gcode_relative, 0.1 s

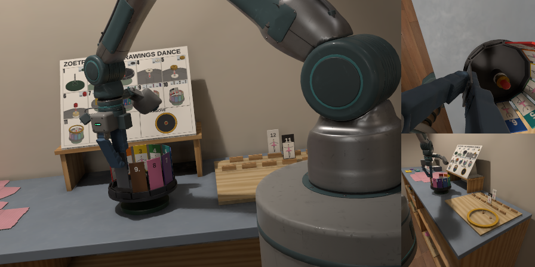R 409 477 884, 0 0 -100, 91 -42 0, 2. Base. Camera -696 223 1213, 97 4 -23, 1 -99 -11

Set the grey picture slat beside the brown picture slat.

G91 G1 X-0.3 Y0.4 Z-2.7 A0.0 B0.0 C-0.3 S0.0
